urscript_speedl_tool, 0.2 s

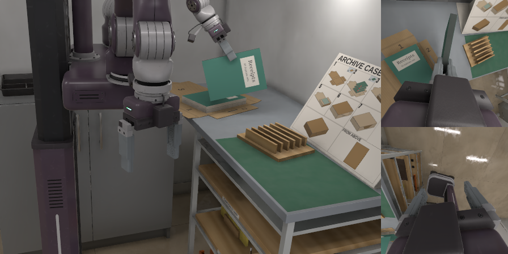R -57 369 743, 0 100 0, -78 0 -63, 94. L 165 338 1517, 59 80 -14, -2 -16 -99, 13. Base. Camera 552, 2 38 93, 100 -5 0

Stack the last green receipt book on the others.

speedl(in_tool([0.000, 0.000, 0.000, 0.00, 0.00, 0.00]), a=5) # right
rq_move(0) # right
speedl(in_tool([-0.050, -0.101, -0.025, -0.17, 0.13, -0.67]), a=5) # left
rq_move(255) # left
set_base([0.000, 0.000, 0.00])
